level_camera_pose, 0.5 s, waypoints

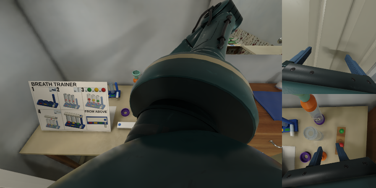R 34 513 501, -10 92 37, 97 1 24, 43. L -460 24 -377, -98 7 16, 17 0 99, 110. Base. Head -65 46. Camera 634, 0 72 70, 100 0 0
R509628375490592537597501524043 L385506156402507516517500599110 B500500500 E500500

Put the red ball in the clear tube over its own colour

R522644377503593538600500493043
